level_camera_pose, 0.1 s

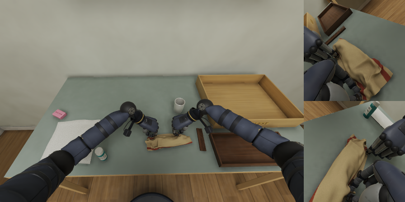R 145 660 343, 2 100 0, -99 2 -15, 0, tips 16 41 123, 21 54 124, 7 45 63, -10 43 56, -22 42 51. L -6 660 329, -1 100 0, -99 -1 14, 0, tips 15 -40 123, 17 -53 124, 7 -45 63, -10 -43 56, -22 -42 51. Base. Head 0 49. Camera 674, 0 75 66, 100 0 0
R536665336502600500401502485000t500500500i500500500m500500500r500500500l500500500 L498665332499600500401499514000t500500500i500500500m500500500r500500500l500500500 B500500500 E500500

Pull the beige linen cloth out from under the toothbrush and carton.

Rt501519492i498483492m500500501r499500499l501499501 L498665333499600500401499513000t502482493i503517492l501501500
